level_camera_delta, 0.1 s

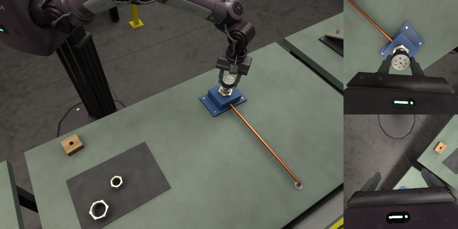R -639 445 476, 0 100 0, 94 0 -35, 110. L 214 675 606, 0 100 0, -94 0 35, 48. Base. Camera 1642, 0 83 56, 100 0 0

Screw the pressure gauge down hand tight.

R500500500500500500500 L499500500500499500510 B500500500
